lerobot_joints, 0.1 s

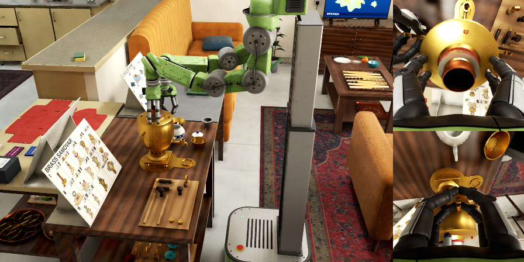R joints -13 -3 66 33 160 117 -23, 535 -11 207, -9 32 -94, -100 2 10, 0, tips 18 -5 146, 18 6 146, -18 9 147, -18 -10 147. L joints -11 2 63 44 52 -137 -18, 571 107 264, 0 0 -100, -17 99 0, 115, tips 19 66 147, 18 -66 147, -18 -66 146, -18 66 146. Torso joints 842. Base. Camera 107 1730 1111, 14 -86 -49, -99 -15 -2
{"right_j1.pos": -13.3, "right_j2.pos": -3.1, "right_j3.pos": 66.0, "right_j4.pos": 33.4, "right_j5.pos": 159.6, "right_j6.pos": 117.4, "right_j7.pos": -22.5, "right_grip.pos": 0, "right_thumb_x.pos": 18.3, "right_thumb_y.pos": -5.0, "right_thumb_z.pos": 145.5, "right_index_x.pos": 18.4, "right_index_y.pos": 5.8, "right_index_z.pos": 145.6, "right_middle_x.pos": -18.4, "right_middle_y.pos": 9.0, "right_middle_z.pos": 146.6, "right_ring_x.pos": -18.4, "right_ring_y.pos": -9.6, "right_ring_z.pos": 146.7, "left_j1.pos": -10.9, "left_j2.pos": 1.7, "left_j3.pos": 63.2, "left_j4.pos": 43.7, "left_j5.pos": 51.9, "left_j6.pos": -137.1, "left_j7.pos": -17.6, "left_grip.pos": 92, "left_thumb_x.pos": 18.6, "left_thumb_y.pos": 65.9, "left_thumb_z.pos": 146.8, "left_index_x.pos": 18.4, "left_index_y.pos": -65.5, "left_index_z.pos": 146.9, "left_middle_x.pos": -18.4, "left_middle_y.pos": -66.0, "left_middle_z.pos": 146.2, "left_ring_x.pos": -18.4, "left_ring_y.pos": 65.7, "left_ring_z.pos": 146.4, "t1.pos": 841.7, "forward.pos": 0.0, "left.pos": 0.0, "turn_left.pos": 0.0}

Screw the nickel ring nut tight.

{"right_j1.pos": -13.3, "right_j2.pos": -3.1, "right_j3.pos": 66.1, "right_j4.pos": 33.4, "right_j5.pos": 159.6, "right_j6.pos": 117.4, "right_j7.pos": -22.6, "right_grip.pos": 0, "right_thumb_x.pos": 18.3, "right_thumb_y.pos": 4.7, "right_thumb_z.pos": 140.6, "right_index_x.pos": 18.4, "right_index_y.pos": -9.5, "right_index_z.pos": 137.7, "right_middle_x.pos": -18.4, "right_middle_y.pos": -8.9, "right_middle_z.pos": 137.9, "right_ring_x.pos": -18.4, "right_ring_y.pos": 9.2, "right_ring_z.pos": 138.0, "left_j1.pos": -10.9, "left_j2.pos": 1.6, "left_j3.pos": 63.5, "left_j4.pos": 43.5, "left_j5.pos": 52.0, "left_j6.pos": -137.3, "left_j7.pos": -17.0, "left_grip.pos": 91, "left_thumb_x.pos": 18.7, "left_thumb_y.pos": 65.8, "left_thumb_z.pos": 146.9, "left_index_x.pos": 18.4, "left_index_y.pos": -65.3, "left_index_z.pos": 147.0, "left_middle_x.pos": -18.4, "left_middle_y.pos": -65.3, "left_middle_z.pos": 145.9, "left_ring_x.pos": -18.4, "left_ring_y.pos": 66.1, "left_ring_z.pos": 146.9, "t1.pos": 841.6, "forward.pos": 0.0, "left.pos": 0.2, "turn_left.pos": 0.0}
